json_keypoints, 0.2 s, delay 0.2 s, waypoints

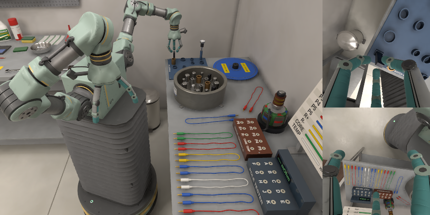R 290 -318 1233, 0 0 -100, 0 100 0, 142, tips 0 -82 147, 71 41 147, -71 41 147. L 189 698 937, 0 1 -100, 98 -18 0, 28, tips 0 22 146, 19 -11 146, -19 -11 147. Base. Camera 667 -841 1707, -28 73 -63, 94 34 -2
{"right": {"points": [290.3, -317.5, 1353.2, 289.7, -398.6, 1233.2, 290.1, -236.5, 1233.2], "thumb": [0.0, -81.8, 146.7], "index": [70.7, 40.8, 146.7], "middle": [-70.8, 40.8, 146.7]}, "left": {"points": [188.4, 697.4, 1057.4, 212.2, 694.0, 937.4, 164.9, 702.8, 937.4], "thumb": [0.0, 22.1, 146.3], "index": [18.8, -11.1, 146.4], "middle": [-19.4, -11.2, 146.6]}, "base": [0.0, 0.0, 0.000]}

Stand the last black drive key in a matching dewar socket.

{"right": {"points": [290.2, -318.2, 1353.1, 289.7, -399.2, 1233.0, 290.1, -237.1, 1233.2], "index": [70.7, 40.7, 146.8]}, "left": {"points": [188.1, 697.8, 1038.4, 212.1, 694.5, 918.4, 164.5, 703.3, 918.4], "thumb": [0.0, 22.3, 146.4], "index": [18.8, -11.3, 146.1], "middle": [-20.2, -11.8, 145.9]}, "base": [0.0, -1.0, 0.000]}
